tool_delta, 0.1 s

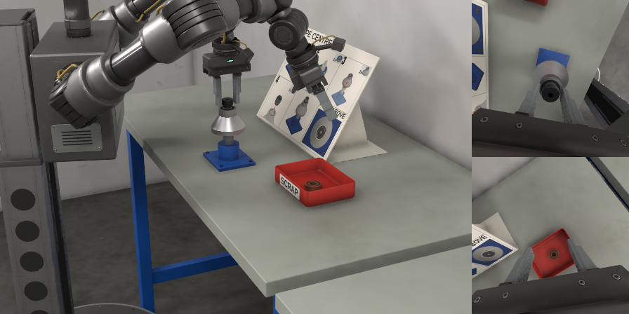R 199 550 1610, 44 90 2, 4 0 -100, 62. L -33 587 1808, 0 100 0, -92 0 -40, 37. Base. Camera 754, -1 38 92, 100 2 0

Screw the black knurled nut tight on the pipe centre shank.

R500500500 L500500500500500500482
